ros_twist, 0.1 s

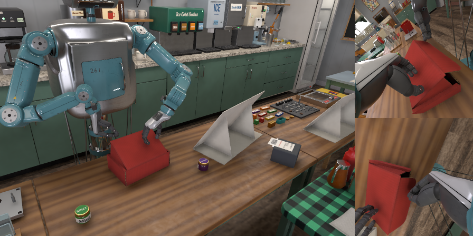R 300 -52 152, 43 75 -50, -24 -44 -86, 0, tips 14 46 122, 21 50 125, 5 48 124. L 409 66 134, -13 1 -99, -3 100 1, 39, tips 15 -19 124, 21 -71 125, 4 -74 125. Base. Camera 1191 -490 706, -67 60 -44, 66 75 4

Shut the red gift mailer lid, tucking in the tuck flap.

right_twist: {linear: {x: 0.014, y: 0.120, z: -0.011}, angular: {x: 0.00, y: 0.00, z: 0.00}}
right_gripper: {position: 0.000}
right_thumb: {thumb_x: 0.000, thumb_y: 0.000, thumb_z: 0.000}
right_index: {index_x: 0.000, index_y: 0.000, index_z: 0.000}
right_middle: {middle_x: 0.000, middle_y: 0.000, middle_z: 0.000}
left_twist: {linear: {x: 0.063, y: -0.144, z: -0.048}, angular: {x: 0.00, y: 0.00, z: 0.00}}
left_gripper: {position: 0.040}
left_thumb: {thumb_x: 0.000, thumb_y: 0.000, thumb_z: 0.000}
left_index: {index_x: 0.000, index_y: 0.000, index_z: 0.000}
left_middle: {middle_x: 0.000, middle_y: 0.000, middle_z: 0.000}
cmd_vel: {linear: {x: 0.000, y: 0.000}, angular: {z: 0.00}}
